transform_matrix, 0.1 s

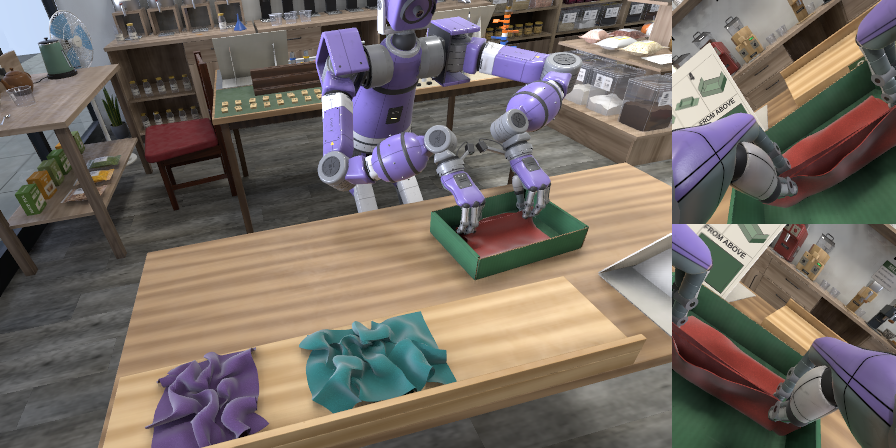R 581 -52 61, 14 1 -99, 99 1 14, 0, tips 17 36 126, 21 52 126, 4 50 126, -13 47 122. L 581 110 61, 14 0 -99, -99 1 -14, 0, tips 16 -38 125, 20 -53 126, 4 -52 126, -13 -47 122. Base. Camera 1266 -580 658, -79 22 -57, 32 95 -7
right matrix: -0.007 0.990 0.142 0.581 1.000 0.007 0.005 -0.052 0.004 0.142 -0.990 0.061; gripper: 0.000; thumb: 0.017 0.036 0.126; index: 0.021 0.052 0.126; middle: 0.004 0.050 0.126; ring: -0.013 0.047 0.122
left matrix: -0.006 -0.990 0.142 0.581 -1.000 0.006 -0.003 0.110 0.002 -0.142 -0.990 0.061; gripper: 0.000; thumb: 0.016 -0.038 0.125; index: 0.020 -0.053 0.126; middle: 0.004 -0.052 0.126; ring: -0.013 -0.047 0.122
base: 0.000 0.000 0.000

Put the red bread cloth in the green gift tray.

right matrix: -0.003 0.990 0.141 0.581 1.000 0.003 0.000 -0.057 -0.001 0.141 -0.990 0.061; thumb: 0.015 0.046 0.123; index: 0.021 0.044 0.124; middle: 0.005 0.047 0.124
left matrix: -0.002 -0.990 0.141 0.582 -1.000 0.003 0.001 0.113 -0.001 -0.141 -0.990 0.061; thumb: 0.017 -0.060 0.117; index: 0.020 -0.040 0.121; middle: 0.004 -0.045 0.123; ring: -0.013 -0.046 0.122
